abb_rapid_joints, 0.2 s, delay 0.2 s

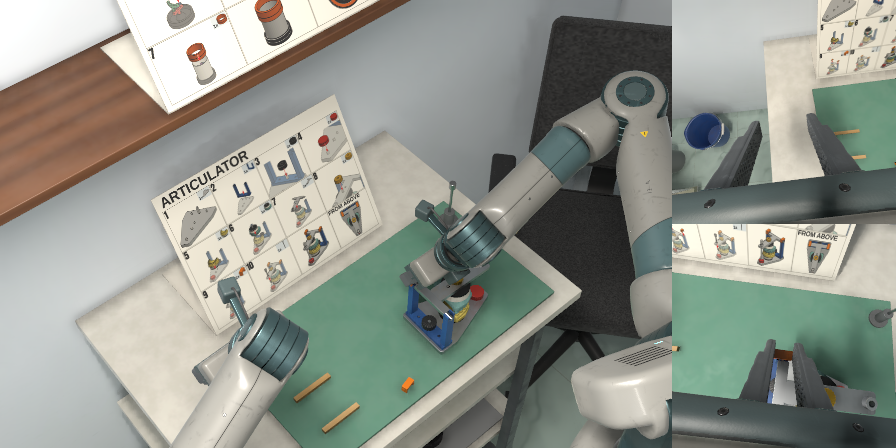R joints 111 56 -117 138 -119 79 100, 545 -302 145, 48 -13 -87, -26 -97 0, 23. L joints 93 34 -62 120 -106 103 66, 616 117 343, 55 -12 -83, -22 -98 0, 60. Torso joints 710. Camera 38 586 1522, 39 -51 -77, -81 -59 -2
T_ROB_R: MoveAbsJ [111.4,56.4,-117.3,137.7,-119.3,78.9,100.5], vmax, fine, tool0;
T_ROB_R: g_MoveTo 23.2;
T_ROB_L: MoveAbsJ [93.3,33.7,-62.0,119.6,-106.2,103.2,66.5], vmax, fine, tool0;
T_ROB_L: g_MoveTo 60.4;
Set_torso [710.2];

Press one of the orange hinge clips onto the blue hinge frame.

T_ROB_R: MoveAbsJ [109.9,56.3,-117.8,137.6,-121.2,78.6,101.1], vmax, fine, tool0;
T_ROB_R: g_MoveTo 10.5;
T_ROB_L: MoveAbsJ [93.3,33.7,-62.1,119.6,-106.2,103.1,66.4], vmax, fine, tool0;
